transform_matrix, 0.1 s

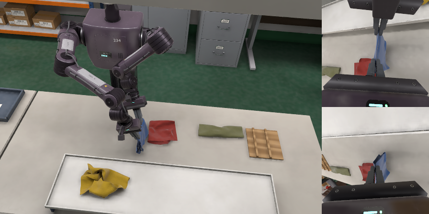R 492 178 960, -15 35 -92, 1 -93 -36, 4. L 389 178 963, 47 32 -82, 1 -93 -36, 3. Base. Camera 1403 340 2130, -69 -4 -72, -9 100 3
right matrix: 0.989 0.010 -0.151 0.492 0.063 -0.934 0.351 0.178 -0.137 -0.356 -0.924 0.960; gripper: 0.004
left matrix: 0.883 0.012 0.470 0.389 -0.159 -0.933 0.322 0.178 0.442 -0.359 -0.822 0.963; gripper: 0.003
base: 0.000 0.000 0.000

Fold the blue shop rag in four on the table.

right matrix: 0.989 0.011 -0.146 0.502 0.062 -0.935 0.350 0.177 -0.132 -0.356 -0.925 0.947; gripper: 0.002
left matrix: 0.884 0.012 0.468 0.398 -0.157 -0.934 0.321 0.176 0.441 -0.357 -0.824 0.949; gripper: 0.000
